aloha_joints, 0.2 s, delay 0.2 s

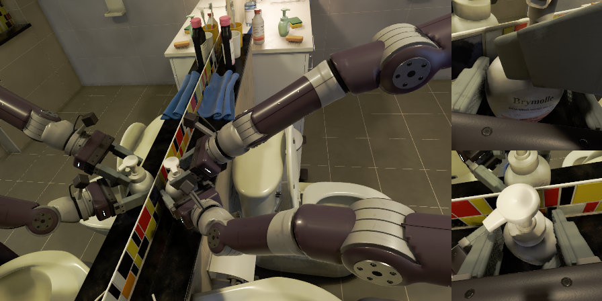R joints -8 39 58 26 131 -5 52, 735 -107 108, 80 5 -60, 6 -100 0, 56. L joints -15 87 9 32 124 37 42, 744 -104 58, 68 -69 -23, -72 -70 -1, 82. Torso joints 840. Camera 484 321 616, 21 -69 -69, -98 -17 -13
[-0.255, 1.514, 0.161, 0.560, 2.161, 0.645, 0.727, 0.87, -0.143, 0.685, 1.007, 0.460, 2.278, -0.086, 0.914, 0.60, 0.840]

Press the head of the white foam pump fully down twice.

[-0.255, 1.529, 0.148, 0.553, 2.149, 0.640, 0.744, 0.57, -0.165, 0.433, 1.057, 0.657, 2.317, -0.149, 0.915, 0.60, 0.840]
